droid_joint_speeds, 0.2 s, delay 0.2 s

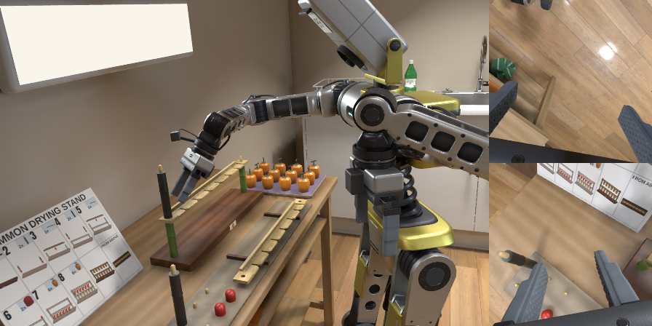R joints 83 28 -82 94 -124 69 52, 577 -44 1067, 58 21 -78, 32 -95 -2, 52. L joints 105 107 -77 134 -73 113 -151, 220 400 1132, 0 0 -100, 0 100 0, 110. Torso joints 484. Base. Camera 477 1035 1489, -7 -95 -31, -99 10 -9

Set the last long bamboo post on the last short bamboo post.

[-0.21, -0.55, -0.10, -0.55, -0.36, -0.41, -0.05, 0.53, 0.00, 0.00, 0.00, 0.00, 0.00, 0.00, 0.00, 0.00, 0.000, 0.000, 0.000, 0.00]
